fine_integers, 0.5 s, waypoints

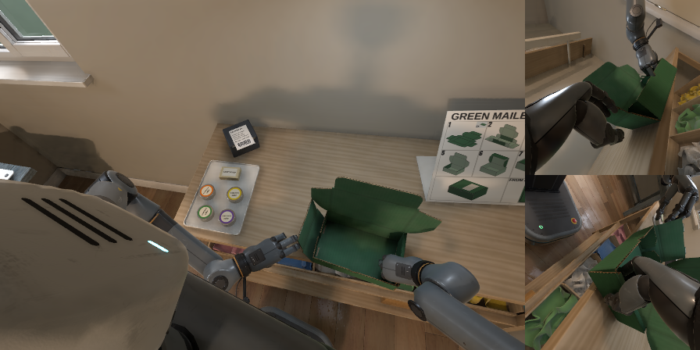R 422 -255 812, 49 -14 -86, -16 96 -25, 3, tips 19 40 122, 25 61 122, 6 58 123, -14 43 57. L 339 43 869, 70 -29 -66, -43 58 -70, 34, tips 17 -21 124, 26 -70 125, 6 -73 124, -13 -41 67. Base. Camera 112 -113 1649, 45 36 -82, 44 -89 -15
42182,-25522,81250,-2986,26194,-2779,315,1863,3972,12239,2482,6080,12230,560,5794,12277,-1357,4313,5693,33905,4337,86870,-9479,22372,-7815,3352,1699,-2135,12370,2563,-7021,12494,560,-7254,12446,-1313,-4051,6665,0,0,0

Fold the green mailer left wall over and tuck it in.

42025,-25763,80470,-3033,26291,-2859,0,2303,7507,10215,2400,4693,11705,560,4195,11421,-1358,4249,5765,36209,-1974,87579,-5559,24504,-5996,3448,1703,-2121,12371,2560,-7284,12481,560,-7187,12446,-1313,-4028,6678,-2,2,-1
